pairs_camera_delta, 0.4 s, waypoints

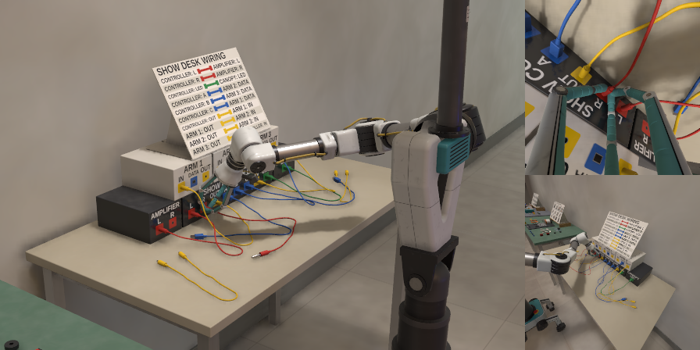R -172 108 2291, -44 69 57, -40 42 -82, 5, tips 0 -17 197, -2 2 197, -7 1 200. Base. Camera 940, 1 -94 -35

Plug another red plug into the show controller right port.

position x=+0 y=-1 z=+0 rotation rx=+0.1 ry=-0.1 rz=+0.0 grip=+10 thumb thumb_x=+0 thumb_y=-13 thumb_z=+0 index index_x=+7 index_y=+1 index_z=+3 middle middle_x=+1 middle_y=+2 middle_z=-1 | base forward=+0 left=+0 turn_left=+0.0
